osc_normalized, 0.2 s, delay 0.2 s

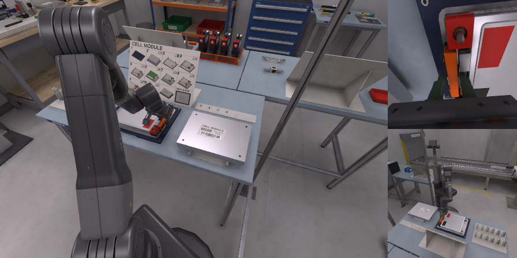R 409 -462 33, 12 -35 -93, 94 34 -1, 29. Base. Head -50 48. Camera -118 -63 667, 43 -51 -74, -77 -64 0

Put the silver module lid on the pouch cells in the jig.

[-0.041, -0.006, 0.189, -0.006, -0.031, -0.021, 0.48, 0.000, 0.000, 0.000, 0.000, 0.000]
